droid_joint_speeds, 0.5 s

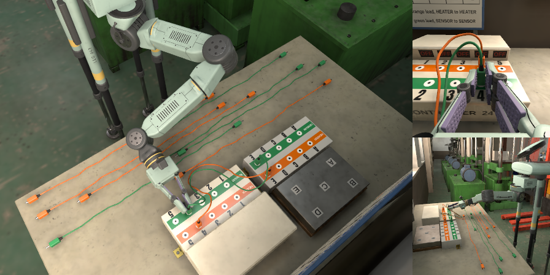R joints -28 102 110 121 -12 -87 67, 823 -191 85, 98 1 -21, 1 -100 0, 13. Torso joints 618. Base. Camera 1114 -344 1009, -41 32 -86, 60 80 1

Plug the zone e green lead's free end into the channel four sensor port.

[0.00, 0.00, 0.00, 0.00, 0.00, 0.01, 0.01, 1.00, 0.000, 0.000, 0.000, 0.000]
